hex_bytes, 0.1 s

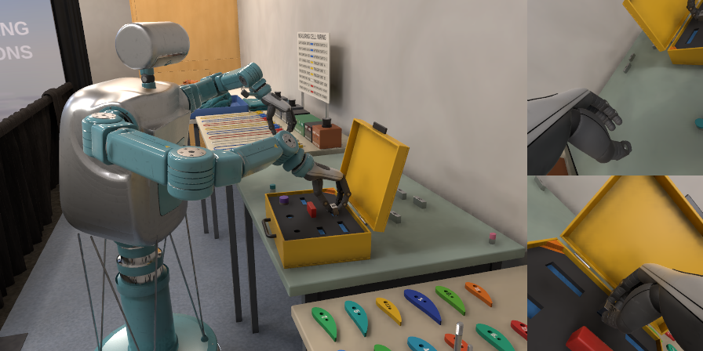R 165 465 1079, 19 98 0, 97 -19 15, 9, tips 15 33 124, 21 57 125, 4 57 125. L 44 365 1528, 0 100 0, -98 0 20, 30, tips 15 -24 124, 21 -69 125, 4 -69 125. Base. Camera 1347, -1 33 95, 100 5 0

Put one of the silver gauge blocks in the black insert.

7F17E97FD8058157F6FFF800800800800800800800800800800800800800800800B12800800800800800800800800800800800800
